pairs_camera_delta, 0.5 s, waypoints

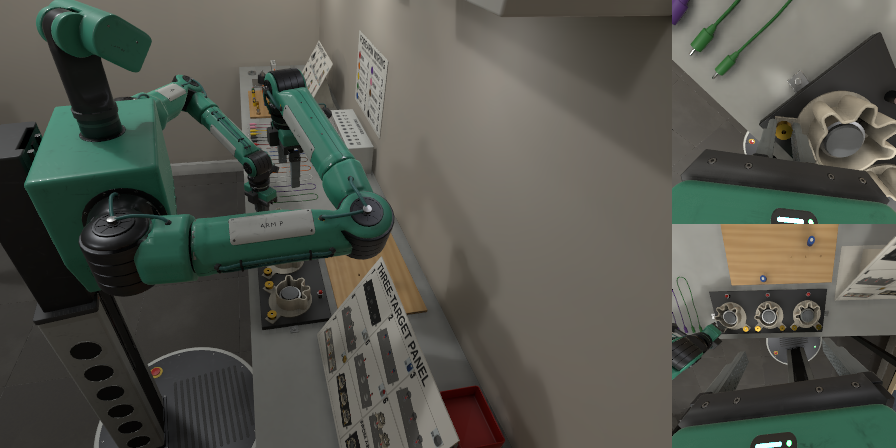R -117 -134 1014, -4 78 62, 34 59 -73, 110. L -257 -30 1436, -3 78 63, 79 40 -46, 22. Base. Camera 900, 3 -78 -62

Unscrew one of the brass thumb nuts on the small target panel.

R: position x=+0 y=+1 z=-1 rotation rx=+0.1 ry=+0.0 rz=+0.0 | L: position x=-2 y=+0 z=-3 rotation rx=+1.9 ry=-44.4 rz=-35.4 grip=-22 | base forward=+0 left=+0 turn_left=+0.0
